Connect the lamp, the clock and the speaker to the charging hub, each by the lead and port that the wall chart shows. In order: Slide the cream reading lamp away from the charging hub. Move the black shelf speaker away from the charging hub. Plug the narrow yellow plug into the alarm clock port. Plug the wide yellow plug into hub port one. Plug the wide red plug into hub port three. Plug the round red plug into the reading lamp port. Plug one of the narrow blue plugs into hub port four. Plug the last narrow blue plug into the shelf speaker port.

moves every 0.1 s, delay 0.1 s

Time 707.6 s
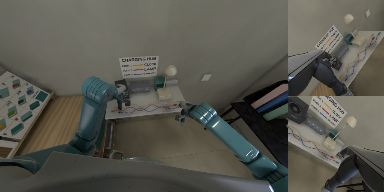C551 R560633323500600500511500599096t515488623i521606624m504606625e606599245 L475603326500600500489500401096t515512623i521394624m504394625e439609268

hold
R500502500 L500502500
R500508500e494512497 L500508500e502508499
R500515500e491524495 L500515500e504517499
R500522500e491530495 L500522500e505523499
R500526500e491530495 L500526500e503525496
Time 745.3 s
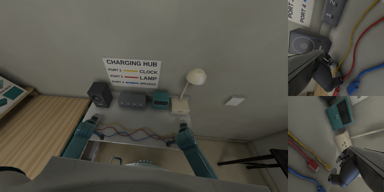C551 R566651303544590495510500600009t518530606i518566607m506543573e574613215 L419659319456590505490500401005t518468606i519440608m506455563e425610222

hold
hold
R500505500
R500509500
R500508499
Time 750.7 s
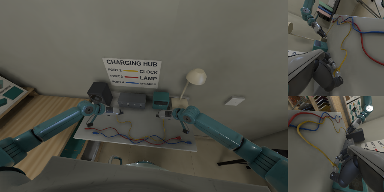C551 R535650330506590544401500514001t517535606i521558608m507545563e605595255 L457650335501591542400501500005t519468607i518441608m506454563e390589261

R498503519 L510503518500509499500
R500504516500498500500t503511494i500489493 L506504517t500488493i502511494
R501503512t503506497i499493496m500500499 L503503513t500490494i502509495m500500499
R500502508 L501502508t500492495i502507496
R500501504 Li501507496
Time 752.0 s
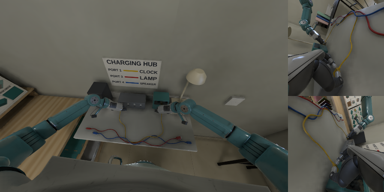C551 R534652339502590544400500505002t519534606i518558608m507545562e601592265 L461652343507591541401502512006t518468607i518440608m506455562e398591271

R495500503493499496500 L502498503494502506500
R494499504492498495500 L502497502492502507500
R495499504493498495500 L502498501492502507500
R497499502495499497500
L501499501
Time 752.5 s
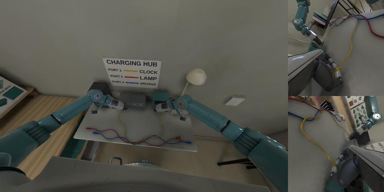C551 R532652340507593535400507503002t519534606i518558608m507545562e596590271 L461651344500595532401495515006t518468607i518440608m506455562e401590277

hold
hold
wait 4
L501500500499500501500
R500499501501501501500 L501499501498500501500
R500499503 L502499502
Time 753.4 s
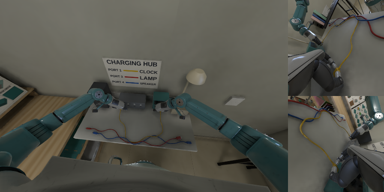C551 R532651340508594534400508503002t519534606i518558608m507545562e595589272 L462651344498595531401493516006t518468607i518440608m506455562e402589278

R499499504t499507497m500500501 L502500502
R498500504 L502500502
R498500503 L501500502
R499500503500500498500 L500500503500500498500
R500499504500500497500 L499499504500500497500
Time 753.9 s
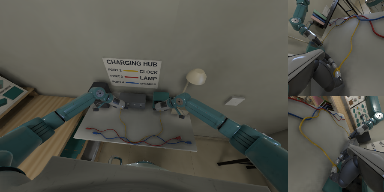C551 R532651342508594534400507504002t518534607i518558608m507545563e595589273 L462651345498596529402493516006t518468607i518440608m506455562e403589279

R501499505500500501500t500509496i501492496 L499499504500500501500
R502500505500500505500t501510495i502491495 L499499505501500505500m500500501
R503500506t500512494i502489494 L499499505500500501500t500490495i502509495
R502500506500500499500t500513493i502488493 L499499506500500496500t499489494i502511494
R501499506t500515492i503487492 L499500507500499499500t499487493i502512493
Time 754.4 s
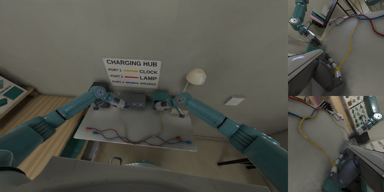C551 R532651343505594534400505503002t519534607i518558607m507545563e594589273 L462650347498596529402492516006t519468607i518440608m506455563e404589281

Ri503486492 L500501508501499504500t500486493i503514493
L500501508t500485492i503515492
L500500508501500500500
L501500506500500501500
L501499506501500503500i500514491
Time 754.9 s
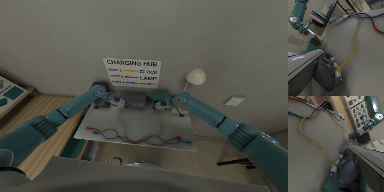C551 R532651344507594533400507503002t519534607i518558607m507545563e594589274 L462650348497595529402492516005t519468607i521441609m506454563e405589282

L501500506500500498500
L501501506499500491500
L499501506500499497500
L499501506501499506500
L499501505501500505500
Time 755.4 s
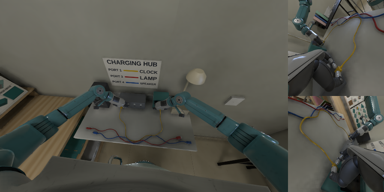C551 R532651344507594534400507503002t519534607i518558607m507545563e594589274 L463650349500596529401495516005t519468607i518441608m506454563e406589282

L499500505501500499500
hold
hold
L499500505500499499500
hold
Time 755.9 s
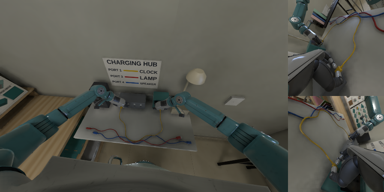C551 R532651344507594534400506503002t519535607i518558607m507545563e594589274 L462650349498596529402493516006t520468607i518441608m506454563e405589282

hold
R501500503 L499501503
R501501502t499512494i502489494 L500501503t499488493i502511494
R501501501t500504498i501496498 L500500502t500496498i501504498
R501501500t500499500i500501500 L501500501t500501500i500499500
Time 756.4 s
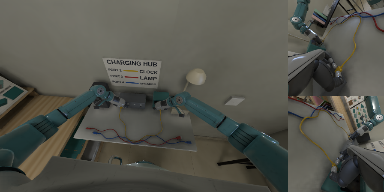C551 R532651344507594534400506503002t519534607i518558608m507545563e594589274 L462650349498596529401494515006t520468607i519441608m506454563e405589282

Rt500498500 Lt500502500
R500501499501500500500t500497500i500502500 L500500500501500500500i499497500
R500502499505501501500t500497501i500503500 L499501498504500499500t499503500i499495500m500500501
R500503498509503503500t500497500 L499501497508499497500m500501505
R499503497512504504500t500499500i500503500m500499503 L500502496510498496500t498501500m500502507
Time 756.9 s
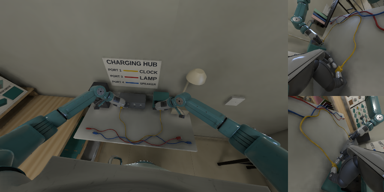C551 R532651343507593537400506504006t519532607i518560608m507545563e595590272 L462650349499595532401494515009t520470607i518438608m506454563e404589280

R499503497512503503500t499504499i500497500m500498512 L500502496510498495500m500502508
R499502498508502502500t499506499i500495500 L500502497510498495500m500500506
L499502498509498496500m500500504
Rt499499500i500500499 L500502499506498497500
Rt500504497i501495497m500500499
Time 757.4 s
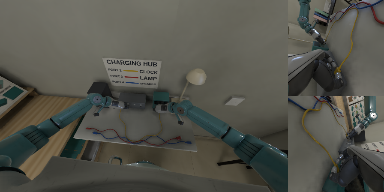C551 R532652343505586550400500509002t518534607i518559608m507543574e598594265 L463651348504588548401499511011t518471607i518435608m506456573e400592272

Rt501510494i502490494m500500497
Rt502514492i503487492 L500500500t500497500i500503500m500500501
Rm500500497 Lt500494500i501505500
Rt502514493i503486493m500500497
Rm500500497 Lt500501500i501505500
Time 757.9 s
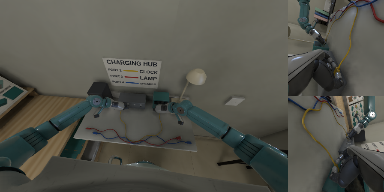C551 R532652343505586550400500509001t518535606i518559607m507543571e598593265 L463651348505587550400500510007t518469607i518437608m506457574e399592271

Ri503486492m500500497 Lt500500498i500503498
Rm500500497 Lt501494496i501508496m500500498
R501500501 Lt501487493i502511493m500500497
R502500502m500500497 Lt501485493i502512493m500500497
R503500504 Lt501484492i502514492m500500497
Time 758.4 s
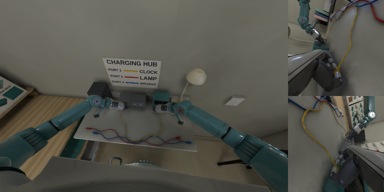C551 R531652343505586550400500509001t518535606i518558608m507543567e598593265 L463651348505587550400500510005t518468606i519440608m506457573e399592271

R503499506500500500500 L499500501m500500497
R503498507m500501498 L499500503m500500497
R504498508 L500500504t502485492m500500497
R504499508 L501499504
R503499507501500503500 L501499505m500500497
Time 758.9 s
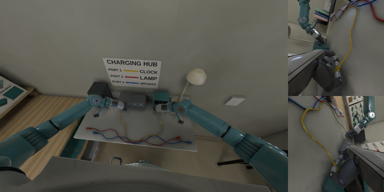C551 R532652344505587550400500509002t520535606i518558608m507544564e598593267 L462651349505587550400500510003t518467606i528442608m506457568e400592272

R503499507501500505500 L502500506500501501500
R503500506500501499500 L502499506501501504500t502486492i493513491m500500497
R502500506499501491500 L501498505501500505500
R502500506500500497500 L502498506501500498500
R503500506501500506500 L502497507500500491500t503487494m500499499e499499501
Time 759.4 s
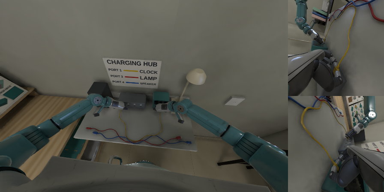C551 R532652345506587549400502508002t520535606i518558608m507544563e597593268 L462652349502587549401496511003t518466605i520440609m506457564e400592273

R504499506501501505500 L502496508501499496500
R503499506500501499500 L501496508502499505500
R503499506500501497500 L501495508502499504500
L501495509501499498500
Rt498513492m500501499 L501495509501499496500
